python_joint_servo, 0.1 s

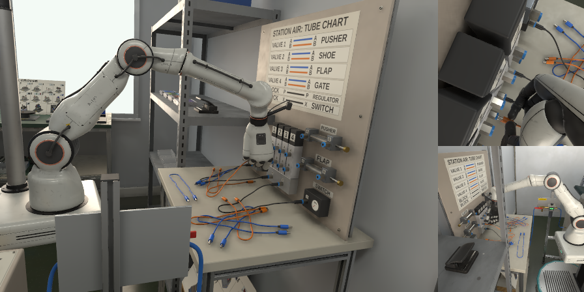R joints 13 33 75 -6 75 72, 770 -49 981, 37 70 -61, -15 -61 -78, 0, tips 24 52 155, 27 77 157, 9 64 88, -14 61 79, -31 59 72. Torso joints 469. Base. Camera 74 -988 1311, 46 85 -24, 88 -46 8
arm.servo_j([0.224, 0.580, 1.302, -0.102, 1.309, 1.253])
arm.gripper.move(0.000)
arm.move_thumb(0.024, 0.052, 0.155)
arm.move_index(0.027, 0.077, 0.157)
arm.move_middle(0.009, 0.064, 0.088)
arm.move_ring(-0.014, 0.061, 0.079)
arm.move_little(-0.031, 0.059, 0.072)
torso.move(0.469)
base.move(0.000, 0.000, 0.000)

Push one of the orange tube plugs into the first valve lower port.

arm.servo_j([0.224, 0.583, 1.298, -0.102, 1.309, 1.253])
arm.move_thumb(0.025, 0.061, 0.151)
arm.move_index(0.028, 0.068, 0.152)
arm.move_middle(0.009, 0.064, 0.089)
arm.move_ring(-0.014, 0.062, 0.079)
arm.move_little(-0.031, 0.059, 0.073)
